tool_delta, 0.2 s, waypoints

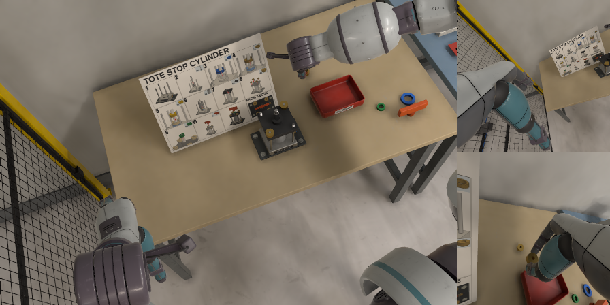R 110 1205 911, 0 100 -1, 35 0 94, 11, tips 22 35 153, 24 77 154, 9 56 79. L -254 754 211, 0 100 0, 52 0 -85, 119, tips 21 14 152, 30 -130 154, 6 -130 154. Base. Camera 1350, -11 89 45, 99 12 0

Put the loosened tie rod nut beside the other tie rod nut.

R481544527499501504489t501510498i502490497m500500500 L500500500500500500500 B500500500
